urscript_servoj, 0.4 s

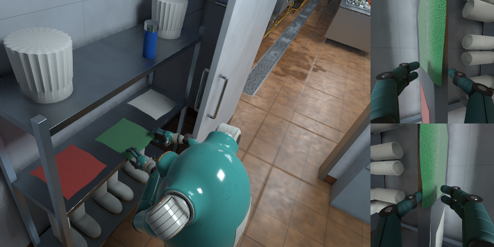R joints -3 12 24 99 72 -41 -62, 462 -391 784, 93 21 -31, 30 8 95, 35, tips 0 -28 145, 12 24 147, -12 25 147. L joints 33 -8 -63 70 -53 -56 82, 466 -180 785, 92 -25 -30, -29 7 -95, 58, tips 0 40 145, 12 -33 146, -12 -37 147. Torso joints 485. Camera -134 662 1950, 27 -72 -64, -86 -48 18
servoj([-0.0530, 0.2067, 0.4172, 1.7200, 1.2506, -0.7098, -1.0823]) # right
rq_move(184) # right
set_thumb([0.000, -0.028, 0.145]) # right
set_index([0.012, 0.024, 0.147]) # right
set_middle([-0.012, 0.025, 0.147]) # right
servoj([0.5761, -0.1460, -1.0926, 1.2162, -0.9208, -0.9835, 1.4256]) # left
rq_move(138) # left
set_thumb([0.000, 0.040, 0.145]) # left
set_index([0.012, -0.033, 0.146]) # left
set_middle([-0.012, -0.037, 0.147]) # left
set_torso([0.485])

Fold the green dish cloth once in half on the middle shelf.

servoj([-0.0589, 0.2053, 0.4172, 1.7257, 1.2516, -0.7101, -1.0827]) # right
rq_move(213) # right
set_thumb([0.000, -0.020, 0.145]) # right
set_index([0.012, 0.017, 0.147]) # right
set_middle([-0.012, 0.017, 0.147]) # right
servoj([0.5715, -0.1475, -1.0959, 1.2171, -0.9248, -0.9861, 1.4272]) # left
rq_move(167) # left
set_thumb([0.000, 0.033, 0.145]) # left
set_index([0.012, -0.025, 0.146]) # left
set_middle([-0.012, -0.029, 0.147]) # left
